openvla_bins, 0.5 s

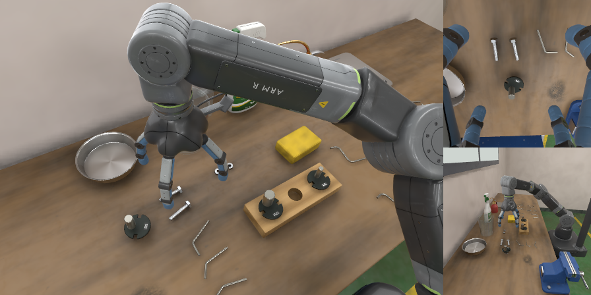R -73 36 539, -2 64 77, -23 75 -62, 137, tips 0 -77 147, 77 0 147, 0 77 147, -77 0 147. Camera 620, 5 -63 -78

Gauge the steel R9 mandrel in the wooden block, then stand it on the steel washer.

129 127 128 128 128 128 255 128 124 128 133 128 128 128 133 128 124 128 128
